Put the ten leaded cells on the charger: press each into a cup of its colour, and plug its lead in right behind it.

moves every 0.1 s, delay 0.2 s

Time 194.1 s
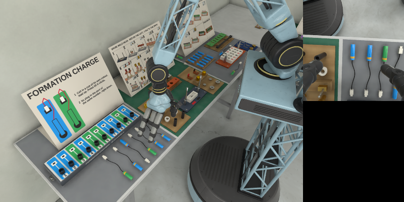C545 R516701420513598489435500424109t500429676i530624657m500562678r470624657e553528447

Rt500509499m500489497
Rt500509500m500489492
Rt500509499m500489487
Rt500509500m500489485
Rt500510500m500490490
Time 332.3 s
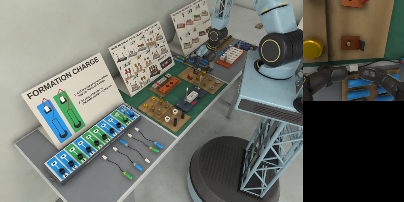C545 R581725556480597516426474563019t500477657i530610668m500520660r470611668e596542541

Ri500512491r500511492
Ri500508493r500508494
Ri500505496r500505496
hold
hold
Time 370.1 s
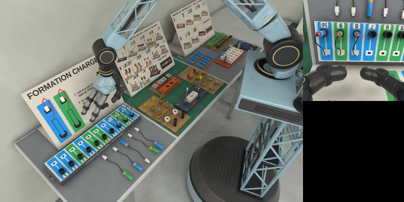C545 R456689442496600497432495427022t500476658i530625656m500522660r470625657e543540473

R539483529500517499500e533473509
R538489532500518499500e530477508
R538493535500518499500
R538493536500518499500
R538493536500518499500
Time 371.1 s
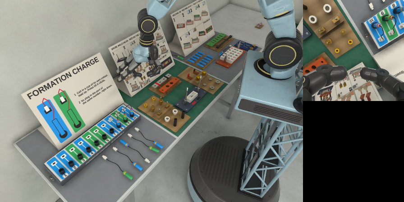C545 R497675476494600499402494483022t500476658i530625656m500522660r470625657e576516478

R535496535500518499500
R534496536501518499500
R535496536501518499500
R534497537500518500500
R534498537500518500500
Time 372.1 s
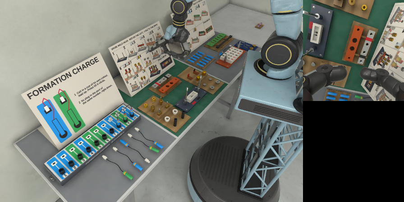C545 R535672514495600502413495549022t500476658i530625656m500522660r470625657e597507482

R536500536500518500500
R537499536500517499500
R537499536501517499500
R536499536501518499500
R536500536500518499500
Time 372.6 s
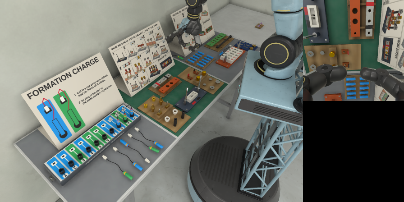C545 R555671534496600503433495574022t500476658i530625656m500522660r470625657e604506486

R536500537500517500500
R537500536501517500500
R538500536501517499500
R537501537500517499500
R536501537500517499500
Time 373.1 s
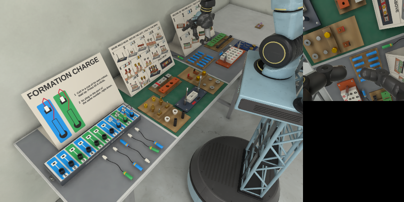C545 R575671553497600505461495592022t500476658i530625656m500522660r470625657e608507492

R536502536501517499500
R535502535501517500500
R535503535501517500500
R537503536501517499500e506508522
R537504537501517499500e506510524
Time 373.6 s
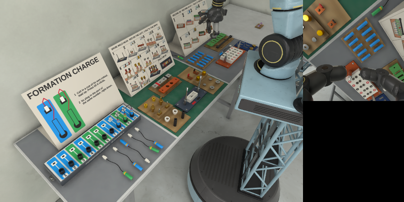C545 R594672572499600505492495600022t500476658i530625656m500522660r470625657e610511503

R537505537500517500500
R536506537500517500500
R534505538501516500500
R533506538501516499500
R534507537501517499500
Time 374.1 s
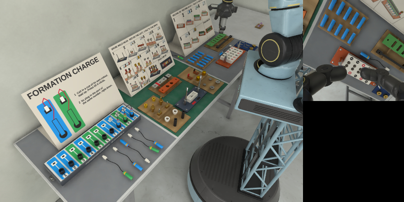C545 R614675592501600504524496597022t500476658i530625656m500522660r470625657e614517517

R534508537501517500500
R535508537501516500500
R535512537501516500500
R533519535501515500500
R530526532501514499500
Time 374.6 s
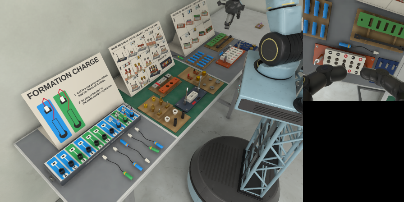C545 R633679612502600504552495585022t500476658i530625656m500522660r470625657e616528532

R525533528501512499500
R519532521501509500500
R513525513501506500500
R508514507501503500500
R502505502501501500500
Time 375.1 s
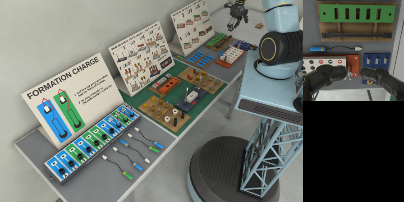C545 R646694627503600503570495571022t500476658i530625656m500522660r470625657e619543548

hold
hold
hold
R500505501501499500500t500498500m500502500
R502512502501497500500t500494500m500505500
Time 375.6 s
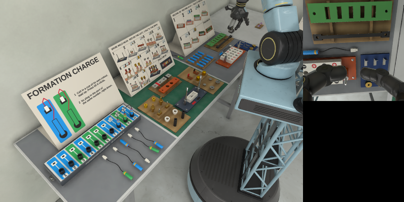C545 R648696628504600504571495570022t500476658i530625656m500522660r470625657e619544549

R505521504502495501500t500491500m500509500
R507528506503493501500t500489501m500510500
R507531505503493501500t500492501
R506531504502493501500
R504527503502495501500t500498500
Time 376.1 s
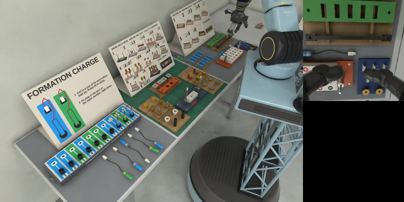C545 R650706630502600507565493576040t500467658i530625656m500531660r470625657e625550555

R503524502502497501500t500499499
R501520501t500500499
R500518500
R500513501
R500509500
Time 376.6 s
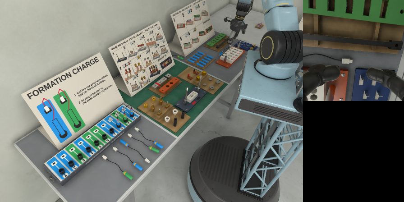C545 R651720631501600509560492580046t500464658i530625656m500533660r470625657e630557561

R500504500
hold
hold
hold
R499502500
R499505500
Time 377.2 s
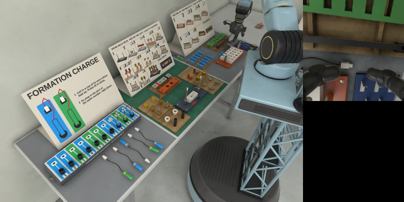C545 R652723632500600509560492579046t500464658i530625656m500533660r470625657e631559562

R499506500
R500505500
R500505500
R499505500
R499504500
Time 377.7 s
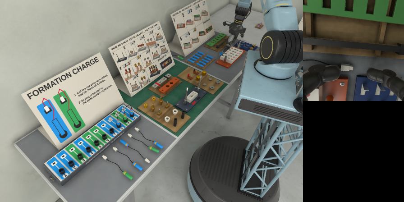C545 R651725632500600509560492579046t500464658i530625656m500533660r470625657e631561563

R500503500
hold
hold
R500500500
hold
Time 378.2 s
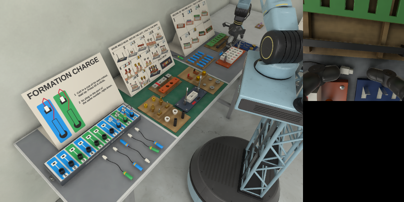C545 R651727632500600509560492579046t500464658i530625656m500533660r470625657e631562563

Rm500498500
R501500502t500503500m500495500
R503500503m500495500
R505499505t500503500m500495500
R506499506t500506500m500495500
R506500506m500495500
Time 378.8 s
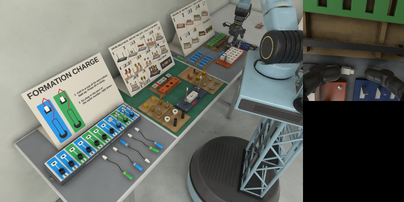C545 R653727633500600509560492579037t500467657i530625656m500528660r470625657e631563564

R505501505m500495500
R505500505t500504500m500495500
R504500505m500495500
Rt500503500m500495500
Rt500504500m500495500
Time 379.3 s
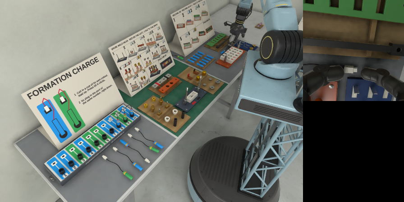C545 R655727636500600509560492579025t500472658i530625656m500521660r470625657e633564565

Rt500504500m500495500
Rt500504500m500495500
Rt500505500m500500499
Rm500500499
R500500500t500501499i500499501m500497499
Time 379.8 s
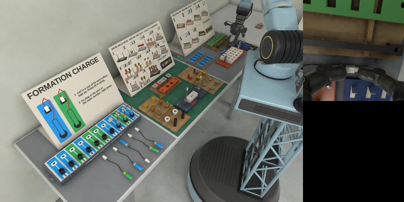C545 R655727636500600509560492579017t500476658i530625656m500517661r470625657e633564565

Rt500502498i500496503m500493498r500496503
Ri500493506m500492497r500493506
R500501499i500493506r500492506
Rt500503499i500492506r500492506
Ri500492506r500492506
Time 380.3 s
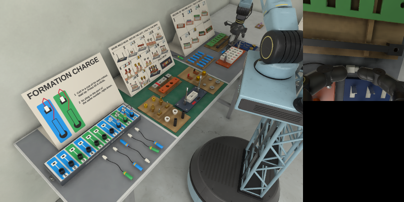C545 R655727636500600509560492579016t500477658i530620661m500517661r470619661e633565565

Ri500492506r500493505
R499498499501500499500i500492505r500493505
R499494499502500498500i500493505r500492505
R499487499503500496500
R498481499503501494500t500504498i500495503m500493497r500493504
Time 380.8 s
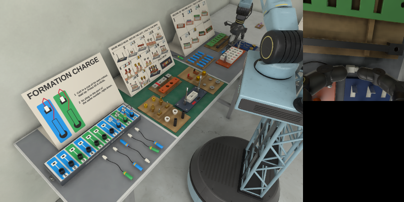C545 R655726636502599511560490579016t500477658i530608670m500516660r470608669e632563564

R496479498503502492500i500499500r500494503
R495480496502504491500
R495480495502505490500i500499500
R495480495502505490500i500496502
R494480494502504491500
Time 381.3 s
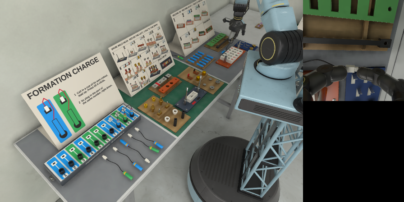C545 R654716635516598515562478575016t500477658i530605671m500516661r470600673e614557558

R494481495502503492500
R496488496501502495500
hold
hold
hold
